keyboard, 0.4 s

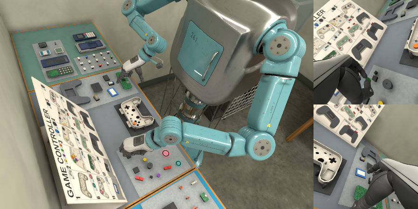R -23 687 717, 0 100 -1, -97 0 -23, 72, tips 15 -12 123, 15 105 124, 6 44 74. L 19 716 354, 0 100 0, 100 0 6, 1, tips 17 -35 106, 18 -58 107, 6 -43 70. Base. Camera 756, 12 76 64, 99 -15 0

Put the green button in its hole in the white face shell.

L> d5 r8 w62 q2 x1
